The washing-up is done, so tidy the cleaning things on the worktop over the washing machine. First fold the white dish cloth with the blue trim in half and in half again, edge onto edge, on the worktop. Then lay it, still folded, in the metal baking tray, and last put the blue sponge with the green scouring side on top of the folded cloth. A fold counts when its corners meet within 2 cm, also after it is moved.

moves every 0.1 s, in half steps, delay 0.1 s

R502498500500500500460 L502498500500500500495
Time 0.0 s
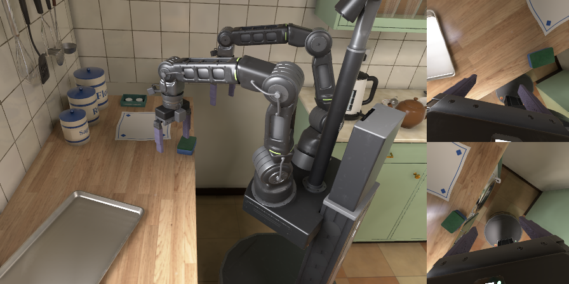C536 R518669563500600500566500575110e601595545 L474669479500600500566500575110e551591443

R500504506505490503460 L499502513500496502500
R498512517512474505460 L494506534500492502500
R493522531519454510500 L489512561501486504500
R489530544529436515460 L480516584501478506500
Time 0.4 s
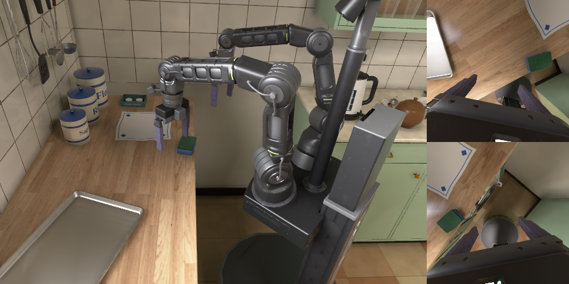C536 R517672567495600508550496586098e603594545 L473671486499600500561501579105e545592443

R486536551534424518467 L474520600502474508500
R484538551535418518500 L473522606504474507500
R485540553535416518500 L474522610504474507500
R485540553536418520500 L472520610504472507500
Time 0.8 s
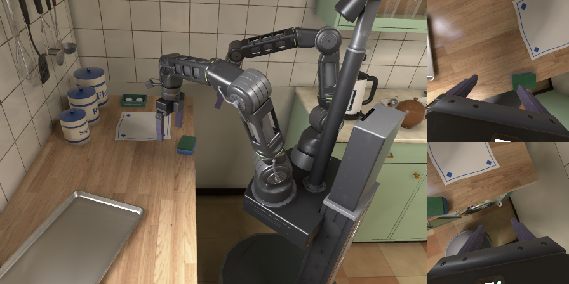C536 R514680577476594523501477597066e610593548 L468675506495600501546502589105e529597441

R484540551536418520500 L472522610504472509500e415542555
R486542543536416520500 L474524610502472510500e446530580
R489538532531428517500 L477520597502476508500e468522585
R493528520524444514500 L482514577502482508500e483516570
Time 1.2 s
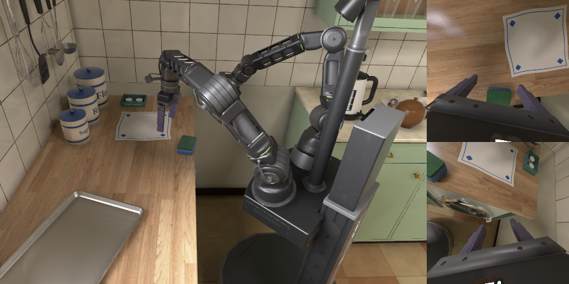C536 R510689587449583523451450572065e618594552 L462681530490599500527503596105e510606453

R492522510519454512500 L484510560503484505500e492512560
R494522508519458510500 L485510555503486505500e496512559
R495522505517462508500 L486510549501488506500e497512552
R497518503515466509500 L488510542501488504500e497514546
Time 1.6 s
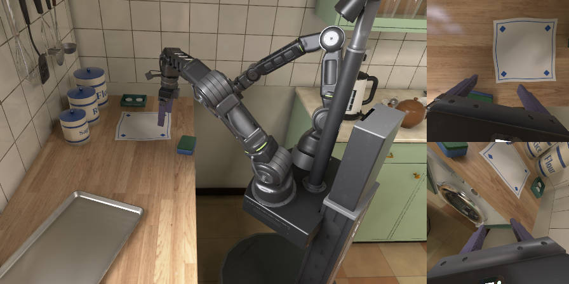C536 R508695590436576514435437543065e619596558 L458683544486599500515502599105e507610467

R498516499514468507500 L491510537503490503500e500512541
R498516499514470507500 L490510535501490504500e502514541
R496514499514470507500 L490508535501490504500e501516543
R494516500514466507500 L487516545501488504500e501524553
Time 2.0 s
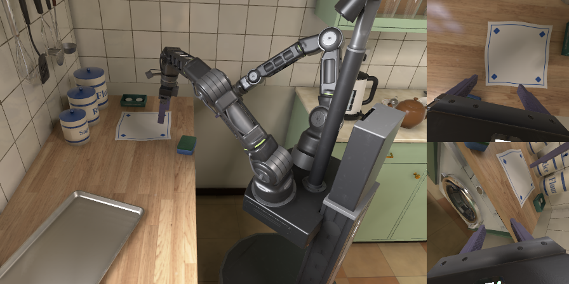C536 R507699590429571505431430517065e623602571 L455686553484599499505502600105e507614480

R493520496515462509500 L478528559503482505500e504538573
R495516497513468509500 L476532562501480506500e507546575
L483528548501484506500
R501498498502496501500 L490518525503490503500
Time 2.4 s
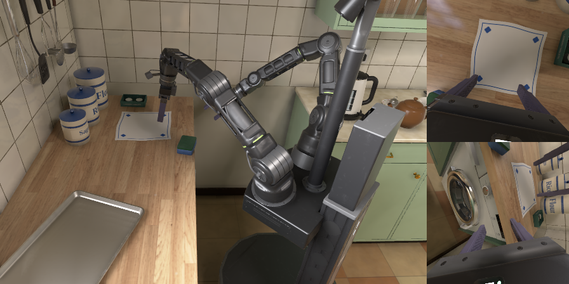C536 R506703590426567496433426497065e626610581 L451692565481598498493501600105e508621492

L493506506
hold
L501498498500500502500
hold
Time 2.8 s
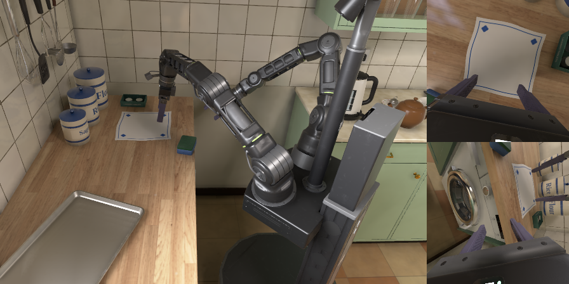C536 R506702590426567496433426496065e627610582 L450694567480598498490500600105e507624496

hold
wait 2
R501498498 L501496498
hold
hold
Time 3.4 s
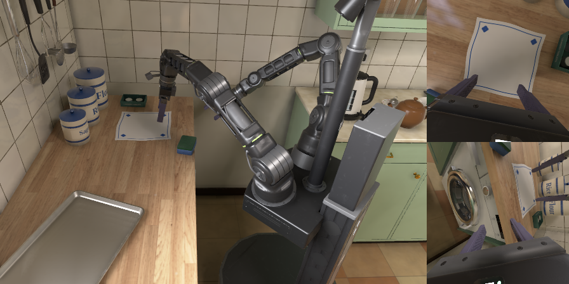C536 R506702590426567496433426496065e627610582 L450693567480598498490500600105e508624495

R501498498
hold
L500504498
R501498498 L497528503
L492552508500500498500
L490560511
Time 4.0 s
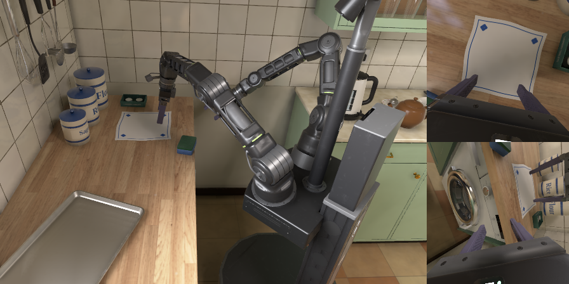C536 R506702590426567496433426496065e627610582 L450698568480598498490500600105e507625496

L490554509
L495532503
L498514500
L500506498
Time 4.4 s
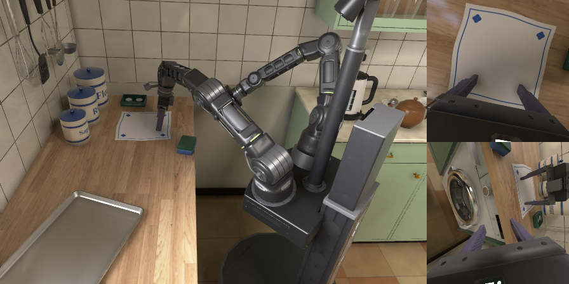C536 R506702590426567496433426496065e627610582 L448707570481598498490500600105e505631499

L499506496
L499508496
hold
hold
L518508499
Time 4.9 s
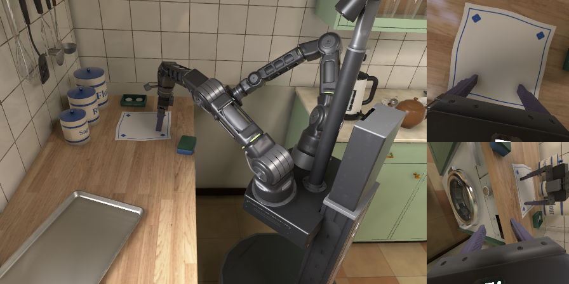C536 R506702590426567496433426496065e627610582 L447708570481598498490500600105e505631500

L538508503500502498500
L553510507501502496500
L560510508501502496500
L564510508499502494500
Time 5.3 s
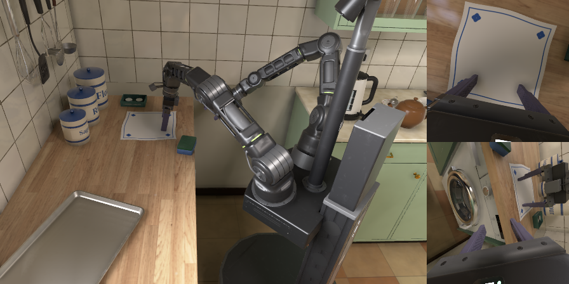C536 R506702590426567496433426496065e627610582 L455708571482598498491500600105e507628498

L564510508500502494500
L564510507500502494500
L566510506
L566510506501502496500
